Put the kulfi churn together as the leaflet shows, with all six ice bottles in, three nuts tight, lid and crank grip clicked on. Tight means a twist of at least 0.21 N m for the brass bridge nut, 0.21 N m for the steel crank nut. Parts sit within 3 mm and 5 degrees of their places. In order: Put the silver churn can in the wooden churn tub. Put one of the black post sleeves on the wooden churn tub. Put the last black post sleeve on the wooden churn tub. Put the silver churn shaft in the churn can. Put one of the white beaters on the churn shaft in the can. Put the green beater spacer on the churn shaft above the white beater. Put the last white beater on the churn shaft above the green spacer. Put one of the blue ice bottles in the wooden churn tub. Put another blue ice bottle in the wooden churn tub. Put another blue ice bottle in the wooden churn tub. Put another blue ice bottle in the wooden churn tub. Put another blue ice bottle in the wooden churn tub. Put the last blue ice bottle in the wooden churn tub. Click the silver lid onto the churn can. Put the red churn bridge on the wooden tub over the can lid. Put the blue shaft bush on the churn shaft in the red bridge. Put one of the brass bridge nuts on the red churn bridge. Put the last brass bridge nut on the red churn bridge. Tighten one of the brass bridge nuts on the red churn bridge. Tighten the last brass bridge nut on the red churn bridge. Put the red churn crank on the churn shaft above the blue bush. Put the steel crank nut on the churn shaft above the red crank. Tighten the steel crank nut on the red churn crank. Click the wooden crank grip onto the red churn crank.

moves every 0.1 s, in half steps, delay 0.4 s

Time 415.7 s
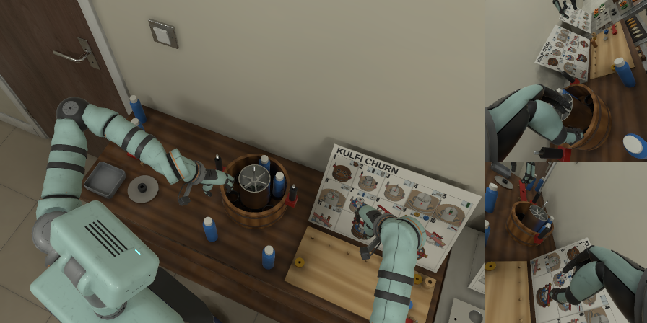C560 R566766355499600500471500596020t513516605i513562605m505537562e549740267 L469781387500600503405501470040t513487605i517434605m503434605e381719414

L494526495
hold
hold
L498518499i500501500m500501500
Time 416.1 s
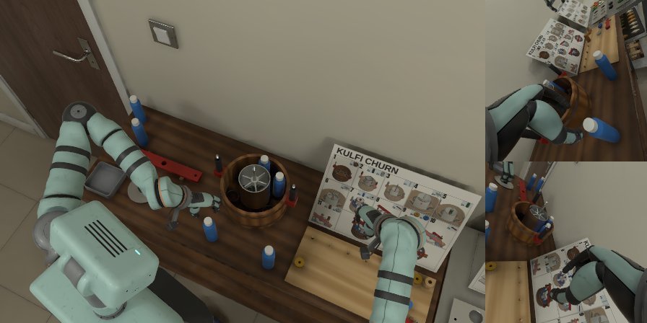C560 R566766355499600500471500596020t513516605i513562605m506537562e549740267 L460793377499600503407500464040t513487605i517434605m503434605e384726415

L499540498
L502542501
L502532501
L500516500
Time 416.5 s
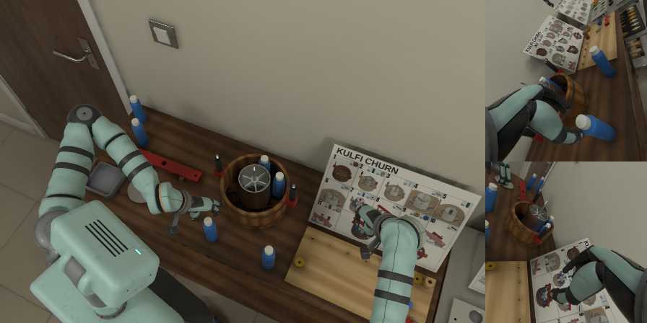C560 R566766355499600500471500596020t513516605i513562605m506537562e549740267 L460797376499600503407500464040t513487605i517434605m503434605e385728415

hold
L498498499
hold
hold
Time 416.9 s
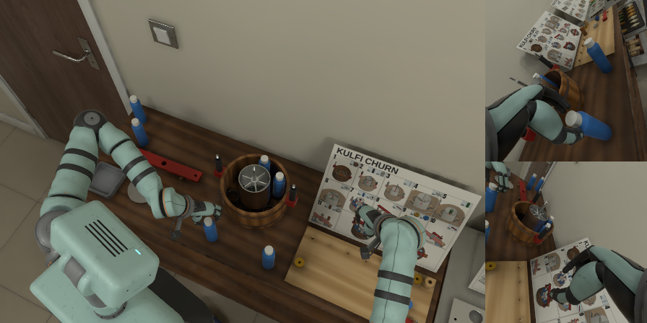C560 R566766355499600499471500596020t513516605i513562605m506537562e549740267 L461806376499600503407500464039t513487605i517435605m503435605e386736416

hold
hold
L500498500
hold
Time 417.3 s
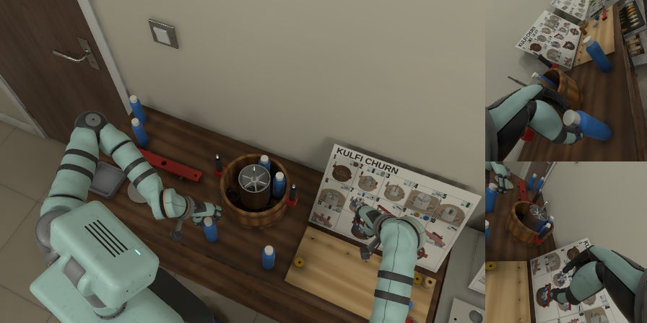C560 R566766355499600500471500596020t513516605i513562605m506537562e549740267 L461806376499600503407500464039t513487605i517435605m503435605e386736416

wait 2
Lt500495500i500505500m500504500
hold
Lt500495500m500505500
Lt500496500i500504500m500504500
Lt500496500i500504500m500504500
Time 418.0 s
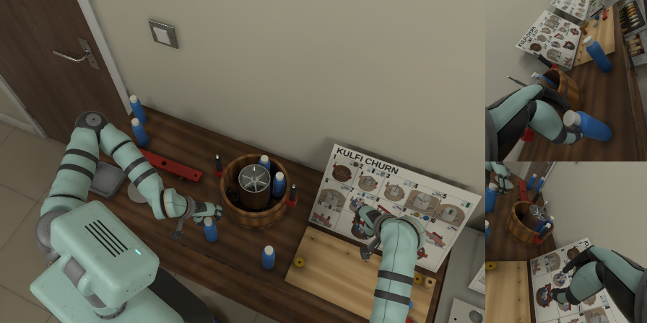C560 R566766355499600500471500596020t513516605i513562605m506537562e549740267 L461806377499600503407500464039t513487605i517435605m503435605e387737416

Lt500496500i500504500m500504500
Lt500495500i500504500m500504500
Lt500495500i500504500m500504500
Lt500500499i501500500m500504500
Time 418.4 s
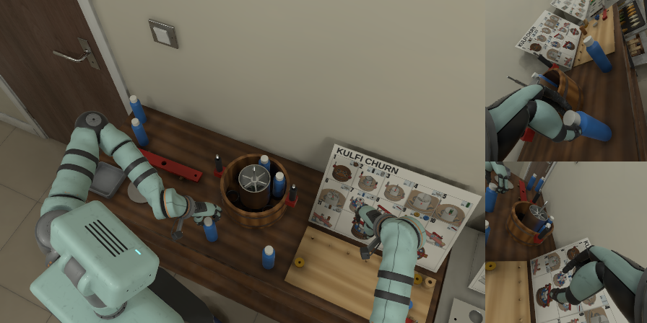C560 R566766355499600500471500596020t513516605i513562605m506537562e549740267 L461806377499600503407500464028t513481605i517441605m504441605e387737416

Lt500501500i500499500m500504500
Lm500505500
Lt500494499i500504499m500500499
Lt501487497i500507498m500500499
Lt501488497i500506499
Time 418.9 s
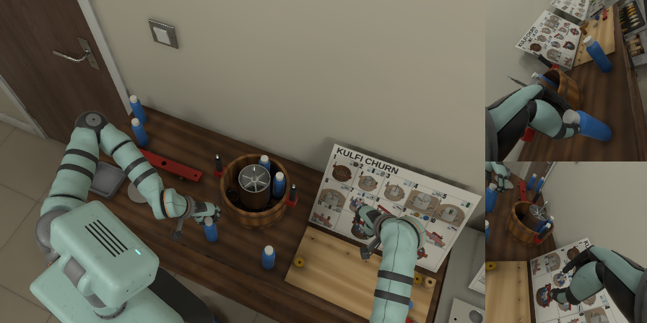C560 R566766355499600500471500596020t513516605i513562605m506537562e549740267 L461806377499600503407500464021t513478605i518444605m504446605e387737416

Lm500502499
Lt501489497i499508498m500504499
Lt501489497
Lt501488497i500509498
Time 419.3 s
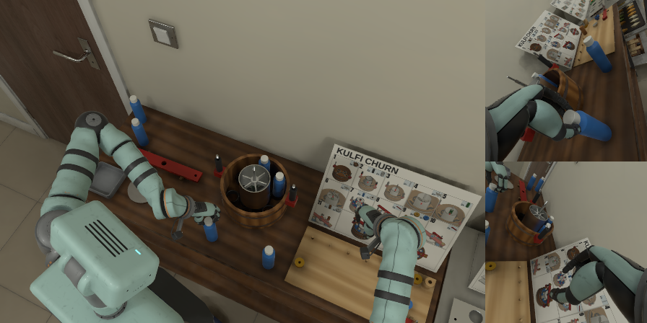C560 R566766355499600500471500596020t513516605i513562605m506537562e549740267 L461806377499600503407500464019t513478605i518445605m503447605e387737416

hold
hold
L498480499
L499460498500506500500
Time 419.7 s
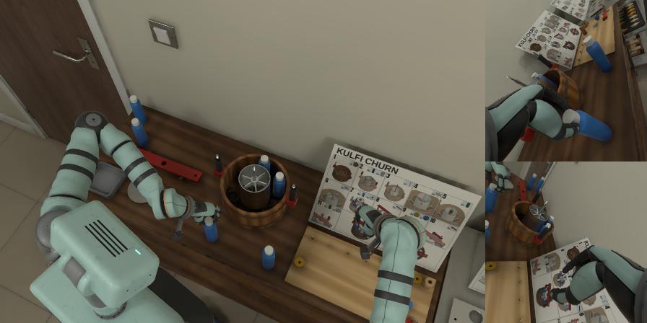C560 R566766355499600500471500596020t513516605i513562605m506537562e549740267 L461806377499600503407500464018t513477604i517445605m503447605e387737416

L501440502500516500500
L504424505500524500500t501487496i499509497m500504498
L514414511498530501500t501485496i499510497m500505498
L523412516498532501500t501484495i499512496
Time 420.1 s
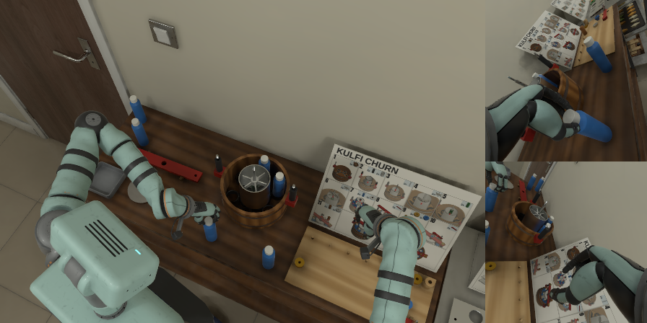C560 R566766355499600499471500596020t513516605i513562605m506537562e549740267 L461805377499600503407500464018t513477604i518445606m503447605e386735416

L536416523500534500500t502483495m501505498
L548426530500534500500
L561438536500534500500
L568446540499534498500
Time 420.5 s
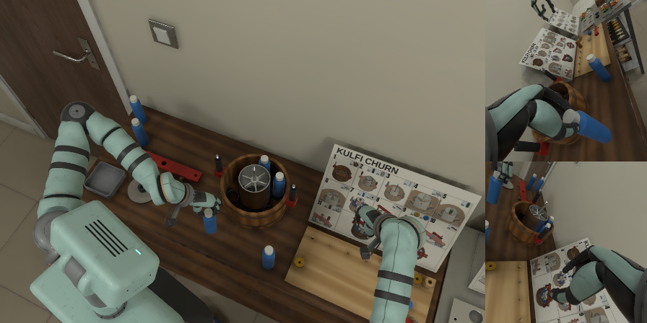C560 R566766355499600500471500596020t513516605i513562605m506537562e549740267 L463790378499600503402500480018t513476604i518445605m503447605e381723415

L566456539499530498500
L559464537502526499500
L543472527502520499500
L527480515501514498500
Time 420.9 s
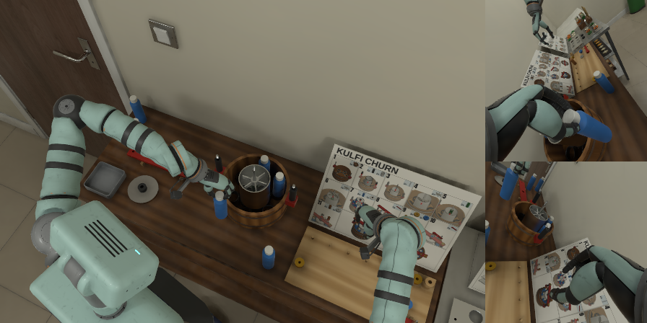C560 R566766355499600500472500596020t513516605i513562605m506537562e549740267 L474774384499600503400499506017t513476604i518445605m504447605e383715413

L512488505
hold
hold
hold
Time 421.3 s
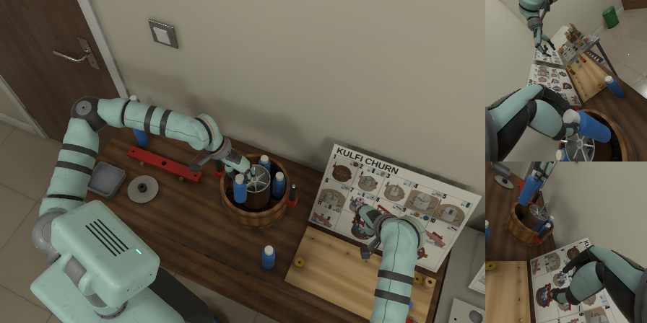C560 R566766355499600499471500596020t513516605i513562605m506537562e549740267 L488766392500600502403499526017t513476604i518445605m504447605e393717412

hold
hold
L497512497
L498528494
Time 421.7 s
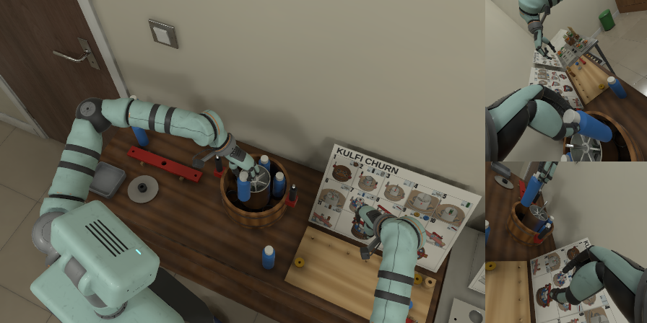C560 R566766355499600500471500596020t513516605i513562605m506537562e549740267 L490765393501600503404500528017t513476604i518445605m504447605e395718412

L498540494
L497548497
L496560499e507528504
L496570499
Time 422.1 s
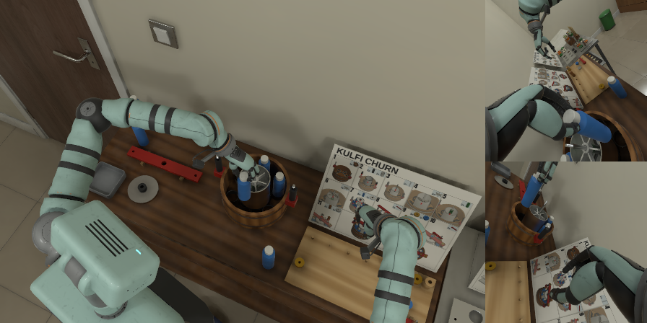C560 R566766355499600500471500596020t513516605i513562605m506537562e549740267 L490767393501600503404500528017t513476604i518445605m504447605e395720413

L494572500
L494564502
L496550499
L497534497
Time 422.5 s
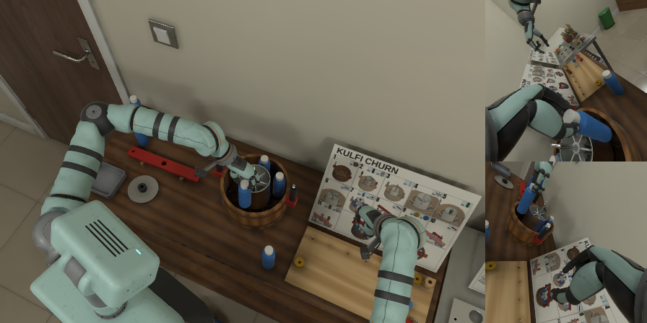C560 R566766355499600500471500596020t513516605i513562605m506537562e549740267 L490778392501600503404500528017t513476604i518445605m504447605e396724413

L497516497
hold
hold
hold
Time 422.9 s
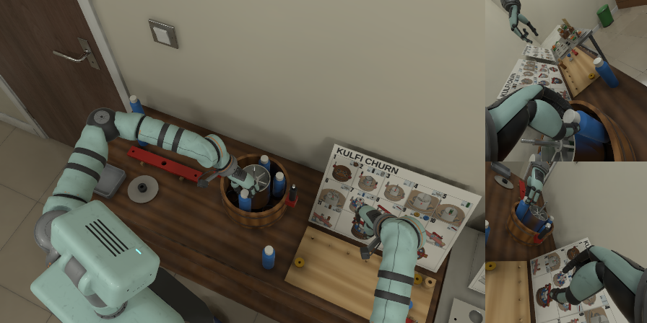C560 R566766355499600499471500596020t513516605i513562605m506537562e549740267 L489793392501600503404500528017t513476604i518445605m504447605e397732414

L496498499
L495504497
L496506495
L497506497
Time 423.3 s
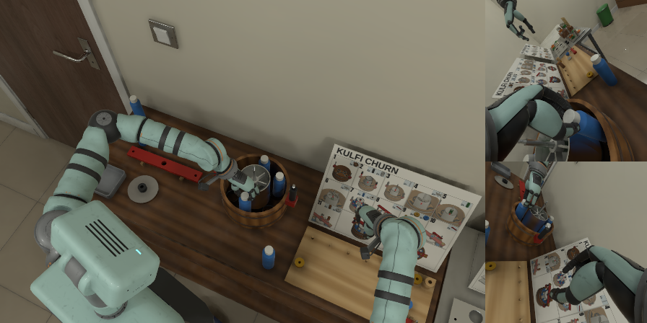C560 R566766355499600500471500596020t513516605i513562605m506537562e549740267 L489795392501600503404500528017t513476604i518445605m504447605e397733414

L496506499t503483495i498513495
L496506499
L496506499498502499500
L496506501
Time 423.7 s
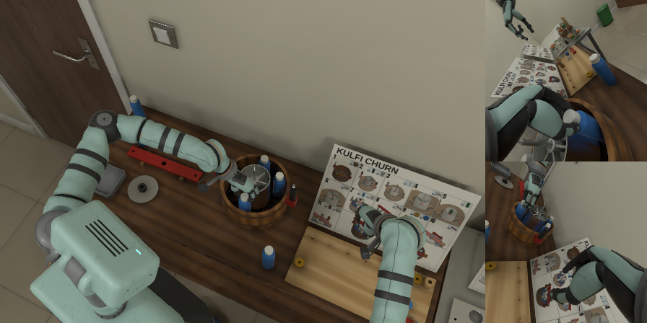C560 R566766355499600500471500596020t513516605i513562605m506537562e549740267 L489797392501600503404500528017t513476604i518445605m504447605e397734414

L494506502498500499500
L494504500
L494504502499500498500
L496506501499500496500t500483495i500512496m500503499
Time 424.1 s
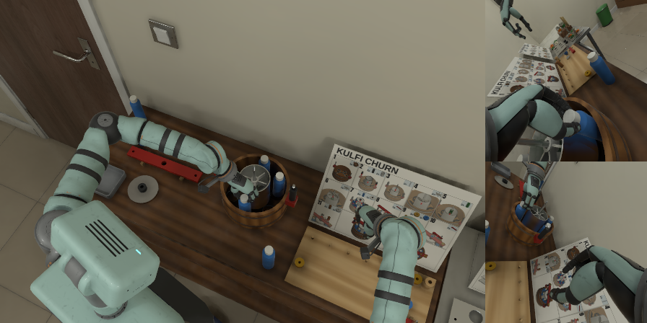C560 R566766355499600500471500596020t513516605i513562605m506537562e549740267 L489799392501600502404500529017t514477604i517445605m504448605e397736414

L496504501
hold
hold
Lt500486496i500510497
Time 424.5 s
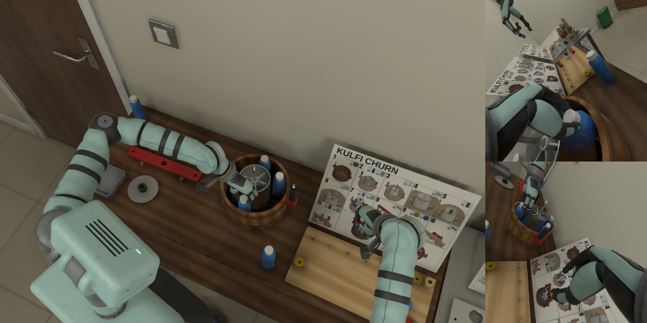C560 R566766355499600500471500596020t513516605i513562605m506537562e549740267 L488801392502600501404502529017t515477605i517445605m504448604e396737415

Lt500495499i500504499m500501500
Lt500501500i500499500m500499500
Lt500501500m500499500
Lt500502500i500498500m500498500
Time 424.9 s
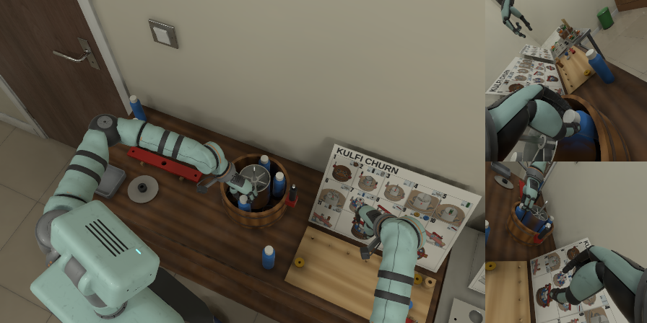C560 R566766355499600500471500596020t513516605i513562605m506537562e549740267 L488802393503600500404503529017t514477604i517445605m503448605e395739415

Lt500502500i500498500m500497500
L498498499t500505500i500495500m500494500
Lt500508500i500491500m500489500
hold
Lt499504500i500496500
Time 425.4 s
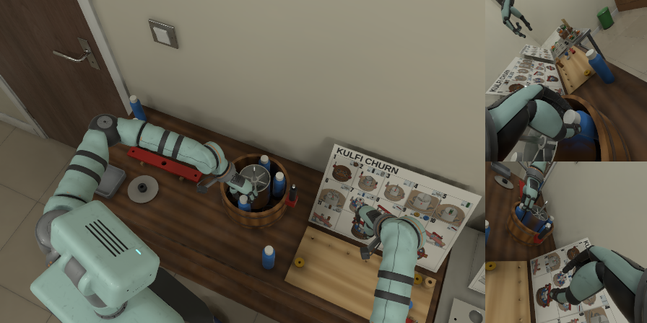C560 R566766355499600500471500596020t513516605i513562605m506537562e549740267 L488802392503600500404503529022t514479605i517443605m503446605e395738415

hold
hold
hold
hold
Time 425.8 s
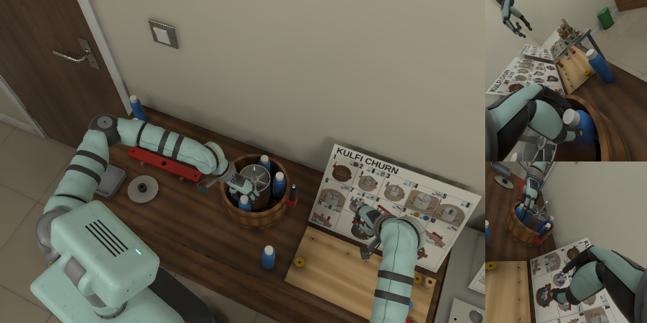C560 R566766355499600500471500596020t513516605i513562605m506537562e549740267 L488802392503600500404503529037t513486605i518435605m503437605e395739415

L496492499
L496470499500498500500
L494442502500494500500
L490424507500484500500
L486418515500472500500e482436497
L474430526498466501500
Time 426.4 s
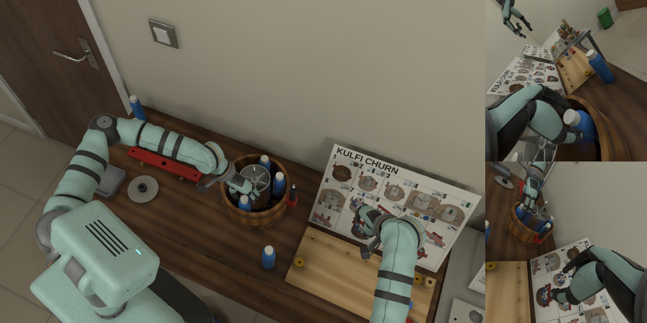C560 R566766355499600500471500596020t513516605i513562605m506537562e549740267 L488801392503600500404503529040t513487605i518434605m503434605e395738415

L462448540499464502500
L448466551501466502500
L436482559500466500500
L427496565500466500500
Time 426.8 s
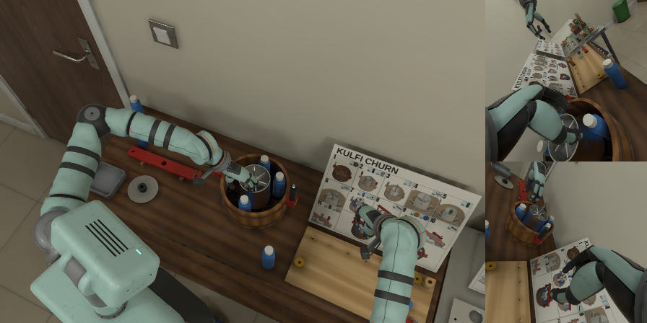C560 R566766355499600500471500596020t513516605i513562605m506537562e549740267 L486785395503600501401503513040t513487605i518434605m503434605e392727415

L425506570501468502500
L425510572501470502500
L427508571501470502500
L427508571501468502500e446496487
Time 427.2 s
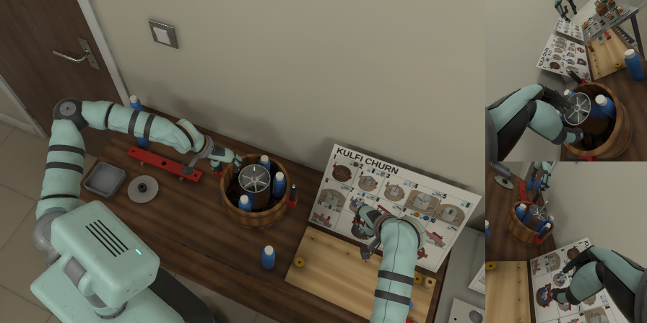C560 R566766355499600500471500596020t513516605i513562605m506537562e549740267 L474779407503600501401503486040t513487605i518434605m503434605e379720414

L427508571501468502500e452494485
L428506567501470502500
L431508564501470502500
L430510567501468502500
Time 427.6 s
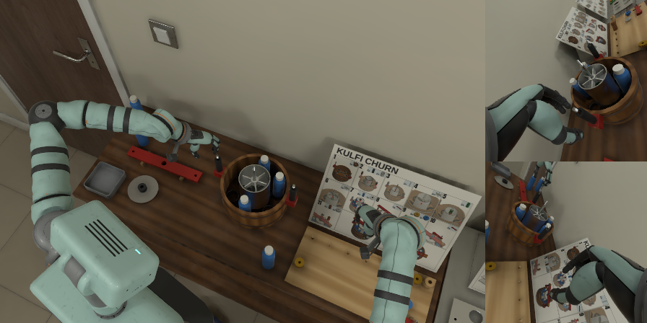C560 R566766355499600500471500596020t513516605i513562605m506537562e549740267 L458782424501600501407502463040t513487605i518434605m503434605e364720412

L427512571501468502500
L426508574500470500500
L427506571500470500500
L429504569501468502500
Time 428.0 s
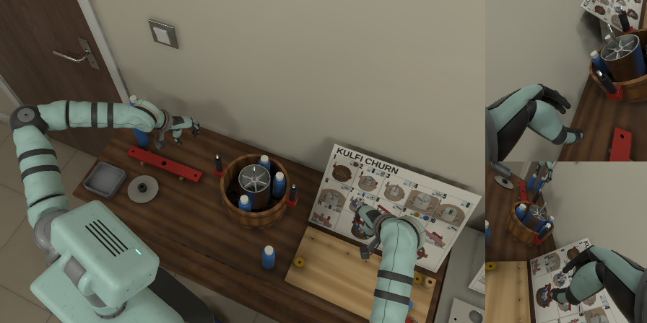C560 R566766355499600500471500596020t513516605i513562605m506537562e549740267 L442784439500600501419501442040t513487605i518434605m503434605e353720409

L429506569502468501500
L427508571502468501500
L428512573501470502500e506504505
L430512575501470502500
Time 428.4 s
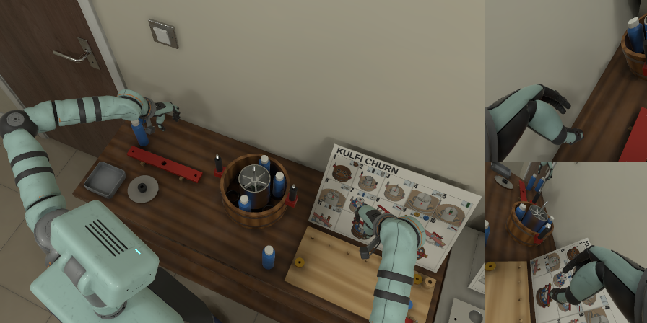C560 R566766355499600500471500596020t513516605i513562605m506537562e549740267 L426786456500600501435500424040t513487605i518434605m503434605e346721406

L432512574502468501500
L431510570502466501500
L432508566502466501500
L442510557502468501500
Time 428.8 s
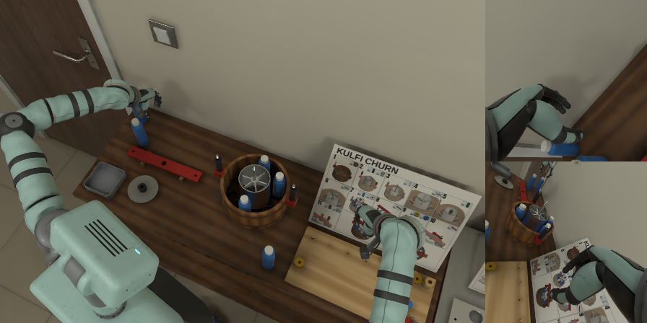C560 R566766355499600500471500596020t513516605i513562605m506537562e549740267 L410789472499600500454500411040t513487605i518434605m503434605e344722405

L450514548501472502500
L461514537501480502500
L472516525502488501500
L485510513
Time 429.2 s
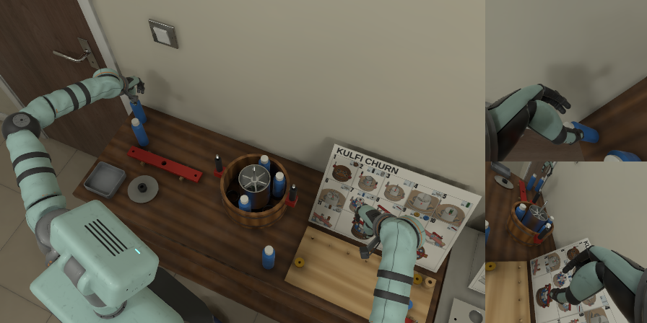C560 R566766355499600499471500596020t513516605i513562605m506537562e549740267 L394792488498600500478500402040t513487605i518434605m503434605e346724407

hold
hold
hold
hold
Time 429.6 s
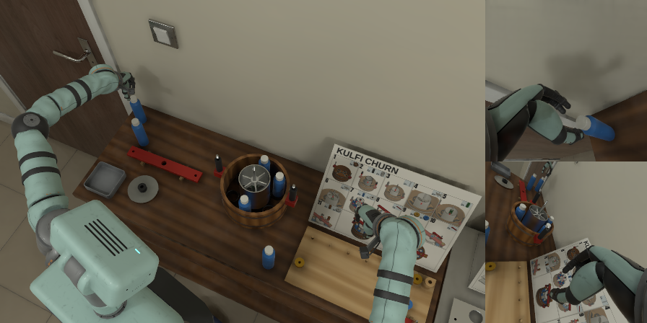C560 R566766355499600499471500596020t513516605i513562605m506537562e549740267 L386796495497600500491500400040t513487605i518434605m503434605e350728409

hold
L503496497
L503496495
L501496496
hold
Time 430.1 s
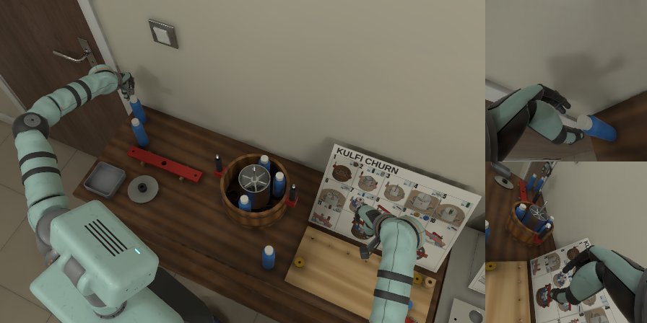C560 R566766355499600499471500596020t513516605i513562605m506537562e549740267 L386796495497600500491500400040t513487605i518434605m503434605e350728409

hold
L500518500
L502540501e519516509
L502542499
L501532498
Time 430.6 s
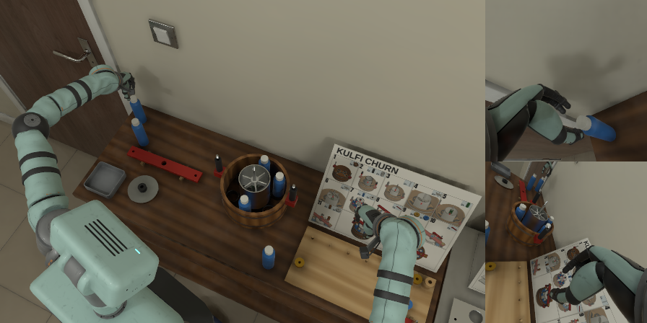C560 R566766355499600499471500596020t513516605i513562605m506537562e549740267 L387796495497600500491500400040t513487605i518434605m503434605e350728409

L501518496
hold
hold
hold
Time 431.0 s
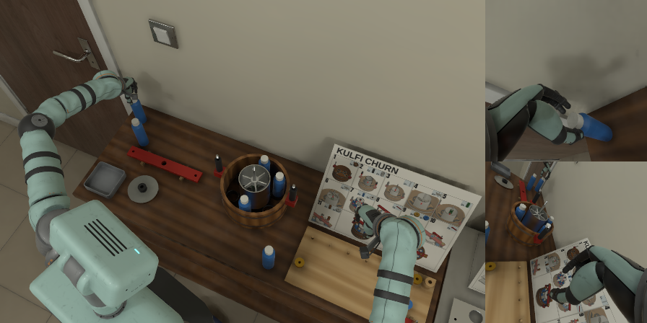C560 R566766355499600499471500596020t513516605i513562605m506537562e549740267 L387804496497600500491500400040t513487605i518434605m503434605e352731410

L499496498t500495500i500503500m500503500
Lt500493500i500505500m500505500
Lt500493500i500505500
Lt500494500i500505500m500505500
Lt500495500i500505500m500505500
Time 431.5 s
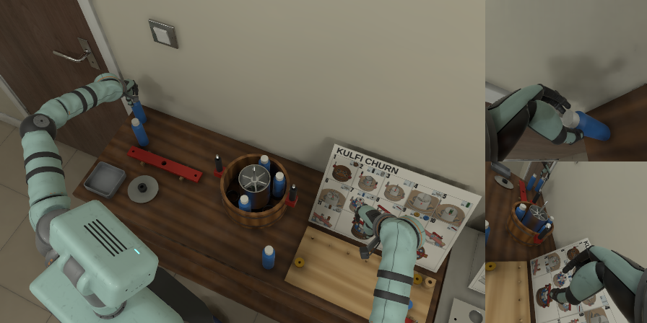C560 R566766355499600499471500596020t513516605i513562605m506537562e549740267 L387806496497600500491500400040t513487605i518435605m503435605e353732411

Lt500495500i500505500m500505500
Lt500495500i500505500m500505500
Lt500500499i500501500m500505500
Lt500498499i500501500m501500500
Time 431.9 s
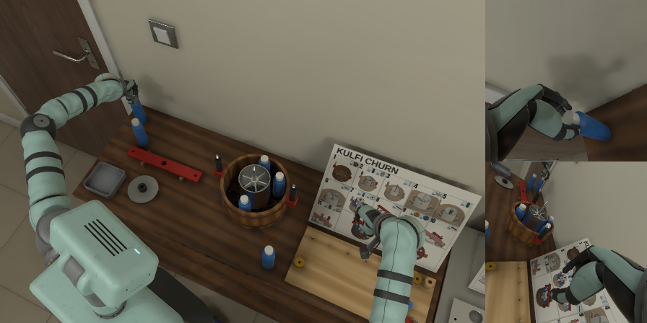C560 R566766355499600499471500596020t513516605i513562605m506537562e549740267 L387806496497600500491500400026t513479605i517441605m503440605e353732411

Lt501491497i500505498m500501499
Lt501484496i500509498m500502499
Lm500504498
hold
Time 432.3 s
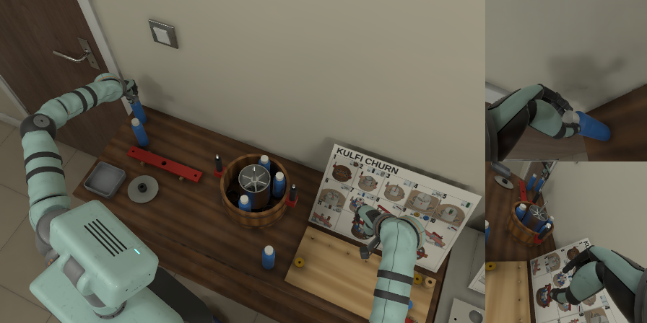C560 R566766355499600499471500596020t513516605i513562605m506537562e549740267 L387806496497600500491500400021t513478605i518444606m503445605e353732411

Li499509497
hold
Li499510497m500505499
L498496499t501486496
hold
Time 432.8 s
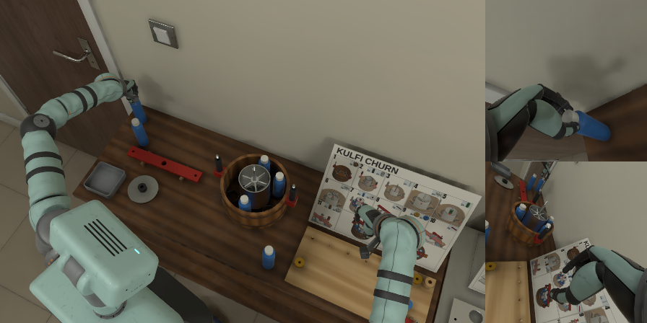C560 R566766355499600499471500596020t513516605i513562605m506537562e549740267 L387806496497600500491500400018t513475604i518444605m503444605e353732411

L499496496t502485495
Lm501505498
hold
L501486496t501484495i500511497
L505470494
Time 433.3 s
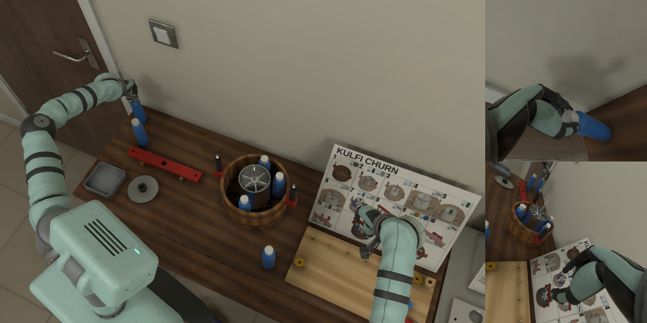C560 R566766355499600499471500596020t513516605i513562605m506537562e549740267 L387806496497600500491500400018t513475604i518445605m503445605e353732411

L522458483500504500500
L546454464500510500500m500506498
L564458450500514500500t502483494i499512496
L576462446500514500500
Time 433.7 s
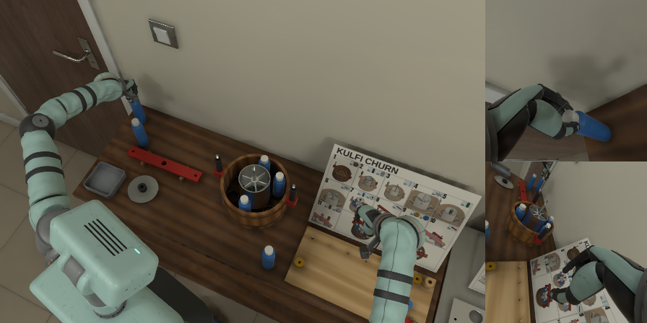C560 R566766355499600499471500596020t513516605i513562605m506537562e549740267 L387804495497600500491500400018t513475604i518445605m504445605e352732411

L583464442498514499500
L584464440498514499500e520478504
L584464440500514500500
L582466440500514500500
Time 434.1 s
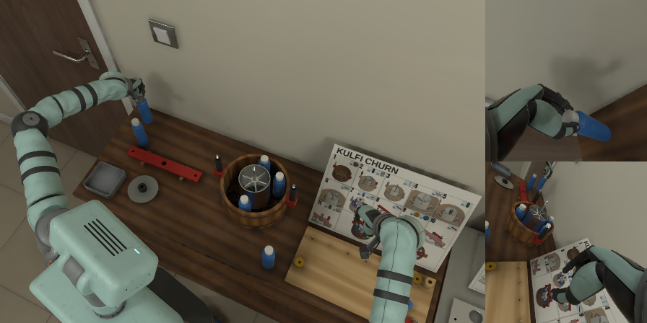C560 R566766355499600499471500596020t513516605i513562605m506537562e549740267 L398796488497600501484501401018t513475604i519445605m503445605e350727409

L580468439498514501500
L577470438498514501500
L577470438499514498500
L579470437499514498500
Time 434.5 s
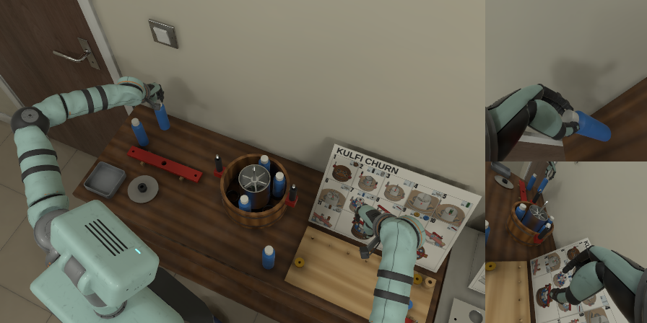C560 R566766355499600499471500596020t513516605i513562605m506537562e549740267 L419788474497600501472501404017t513475604i519445605m503445605e354721409

L580470439500514500500
L581468443500514500500e555484509
L581468443498514501500e556482506
L581464441500514500500e562482505
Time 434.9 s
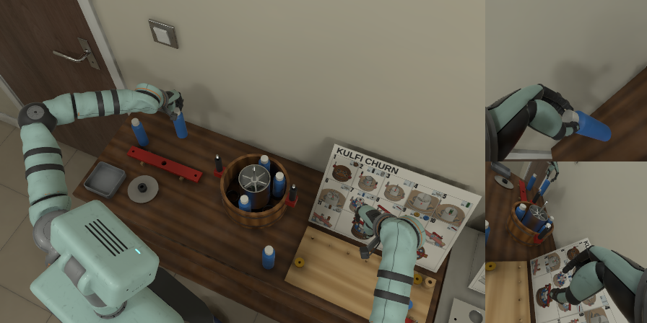C560 R566766355499600499471500596020t513516605i513562605m506537562e549740267 L435783462498600501463500407017t513475604i519445605m503445605e358719410

L580464439499514498500
L579466437499514498500
L578468439500512500500
L577470442500512500500
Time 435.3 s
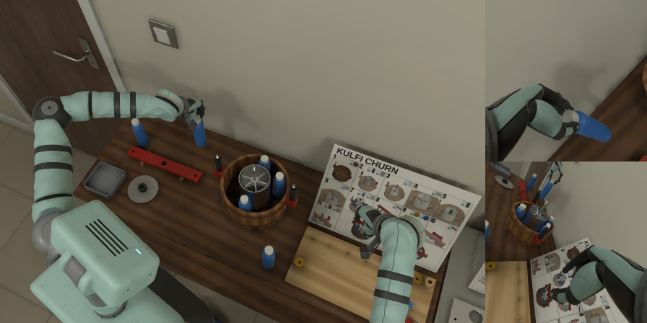C560 R566766355499600499471500596020t513516605i513562605m506537562e549740267 L456776448497600502452500412017t513475604i519445605m503445605e372715412

L570470446499514498500
L559474453499512498500t503484495m500507497
L544480464500508500500
L526486476500506500500
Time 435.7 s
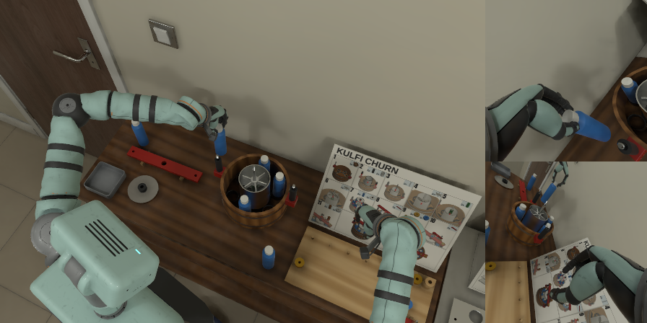C560 R566766355499600499471500596020t513516605i513562605m506537562e549740267 L472770436497600502445500416017t513475604i519445605m503445605e382712412

L513490486
hold
L498496499
hold
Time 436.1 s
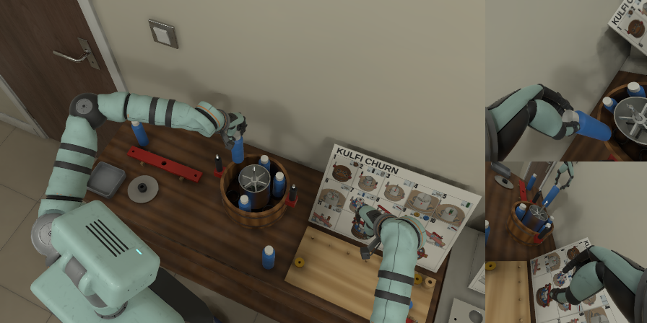C560 R566766355499600499471500596020t513516605i513562605m506537562e549740267 L484766427497600502439499421017t514475604i519445605m503445605e394710410

hold
hold
L496496499
L494496502
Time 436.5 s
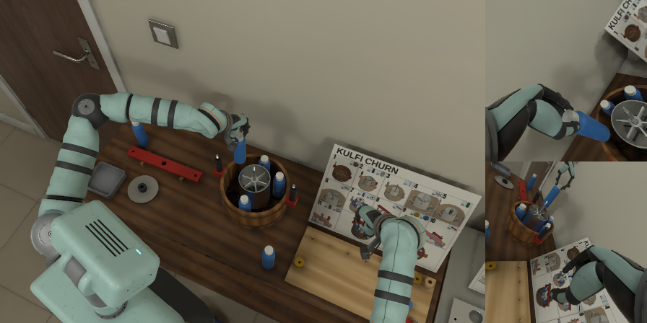C560 R566766355499600500471500596020t513516605i513562605m506537562e549740267 L485765426498600502438500421017t514475604i519445605m503445605e396710410

hold
L496496499
hold
Lt500483495i498512496
